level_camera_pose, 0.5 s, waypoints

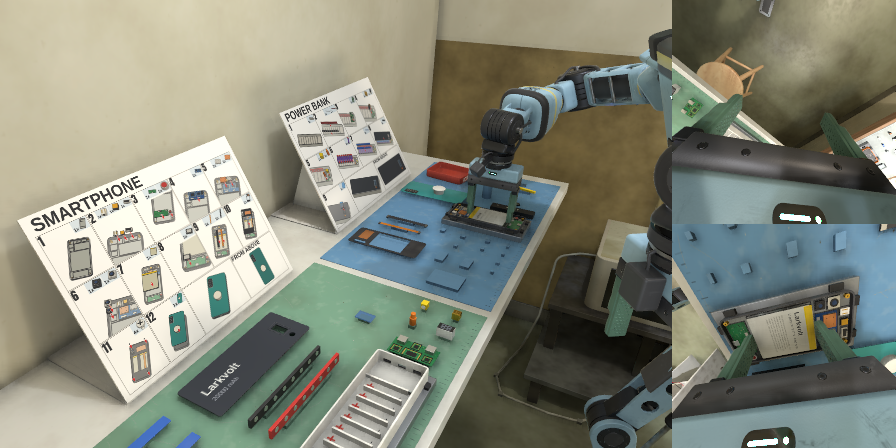R 360 561 1130, 0 100 0, -86 0 51, 81. L 317 377 416, 0 100 0, 8 0 -100, 110. Base. Camera 1418, 0 46 89, 100 0 0
R590640533500600500414500551081 L579594354500600500508500400110 B500500500

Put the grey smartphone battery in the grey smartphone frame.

R590641532500600500414500551077
